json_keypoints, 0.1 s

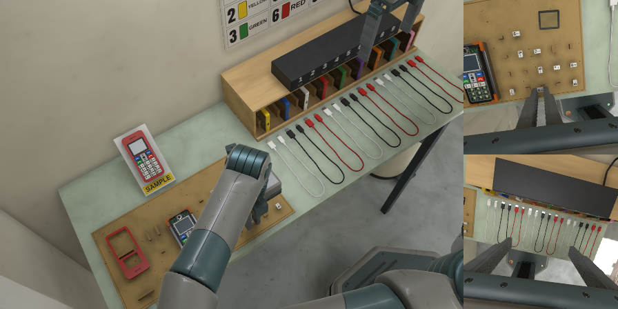R 514 -94 275, 0 0 -100, 0 -100 0, 128. L 441 359 39, 0 0 -100, -9 -100 0, 13. Base. Camera 155 559 904, 46 -27 -85, -60 -80 -7
{"right": {"points": [514.3, -93.6, 395.4, 514.1, -19.7, 275.4, 513.9, -167.7, 275.5]}, "left": {"points": [441.5, 358.8, 159.5, 439.9, 342.3, 39.5, 443.0, 375.6, 39.5]}, "base": [0.0, 0.0, 0.000]}

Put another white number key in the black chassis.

{"right": {"points": [513.7, -93.2, 395.6, 513.7, -19.4, 275.5, 513.6, -167.4, 275.7]}, "left": {"points": [455.6, 415.6, 175.4, 453.9, 400.6, 55.3, 456.7, 430.9, 55.4]}, "base": [-0.1, 0.0, 0.000]}
